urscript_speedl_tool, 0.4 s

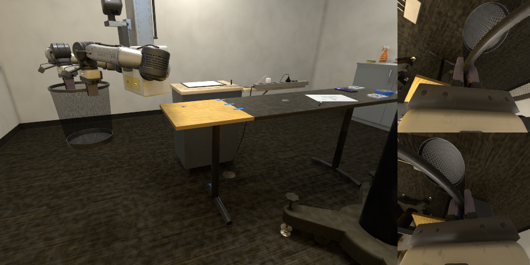R -657 195 1116, 6 100 -5, -75 8 66, 8. L -470 193 956, -6 100 5, -73 -8 68, 6. Base. Camera 1111, 0 37 93, 100 1 0

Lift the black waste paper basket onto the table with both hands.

speedl(in_tool([0.001, -0.003, -0.070, 0.00, 0.00, 0.00]), a=5) # right
rq_move(255) # right
speedl(in_tool([-0.001, 0.005, -0.068, 0.00, 0.00, 0.00]), a=5) # left
rq_move(254) # left
set_base([0.000, 0.000, 0.000])
